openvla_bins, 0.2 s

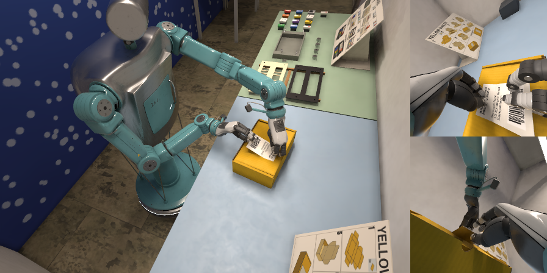R 176 15 902, 81 59 -7, 16 -33 -93, 18, tips 15 38 124, 23 73 129, 5 71 126. L 258 52 872, 11 64 76, -22 -73 65, 4, tips 15 -37 124, 21 -56 125, 4 -57 125. Base. Camera 1590, -11 -65 -75

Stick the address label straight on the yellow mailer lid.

128 128 128 128 128 128 49 128 128 128 128 128 128 128 128 128 128 128 128 128 128 128 0 128 123 126 128 133 126 128 130 127 128 128 128
